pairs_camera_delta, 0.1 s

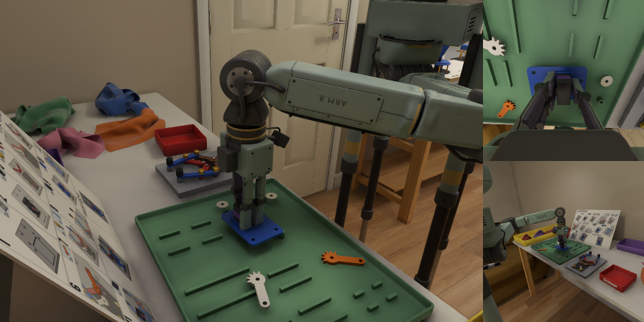R 7 92 668, -1 89 45, -56 -38 74, 26. Camera 436, 1 -89 -45

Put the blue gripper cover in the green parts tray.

position x=+3 y=+21 z=-2 rotation rx=-0.1 ry=+3.9 rz=+2.1 grip=-8
